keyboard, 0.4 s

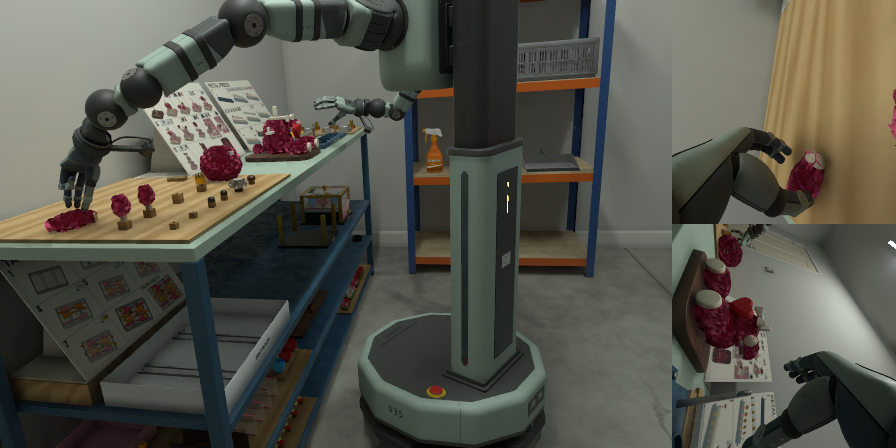R -53 126 1843, -90 38 22, -43 -67 -60, 81, tips 13 -11 103, 18 89 104, 3 89 105, -11 90 102. L -505 195 916, -23 94 -25, 73 0 -68, 46, tips 12 -10 105, 20 -69 105, 5 -69 105, -8 -34 55. Base. Camera 1026, -2 28 96, 100 7 0

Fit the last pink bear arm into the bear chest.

L> a5 f13 s5
